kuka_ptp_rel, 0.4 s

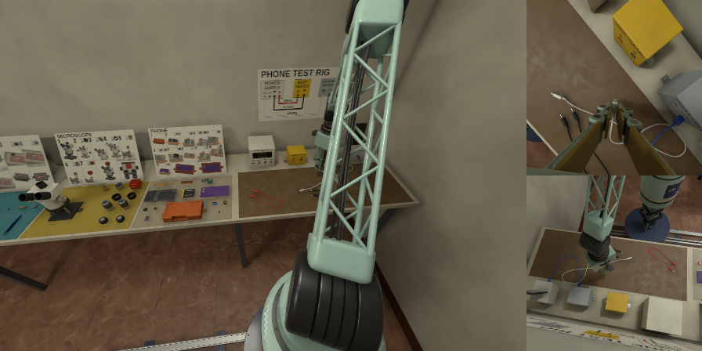R joints 59 50 102 1 30 -66, 438 -671 81, 0 2 -100, 10 -99 -2, 12. Torso joints 180. Base. Camera 40 154 830, 53 -49 -69, -68 -73 0

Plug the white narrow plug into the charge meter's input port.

PTP_REL {A1 2.66, A2 3.30, A3 -8.78, A4 -0.35, A5 5.67, A6 27.41}
GRIP(6.9)
